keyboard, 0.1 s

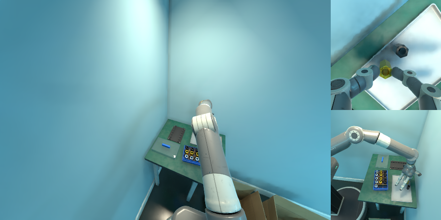R 347 767 688, 15 99 1, 41 -5 -91, 20, tips 0 -23 176, 30 123 158, 0 20 178, -30 120 161. Base. Camera 1638, 0 62 79, 100 0 0

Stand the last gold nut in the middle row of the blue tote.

> a1 r14 s12 x16 thumb 0 2 -1 index 0 -2 1 middle 0 -2 -1 ring 0 -3 3
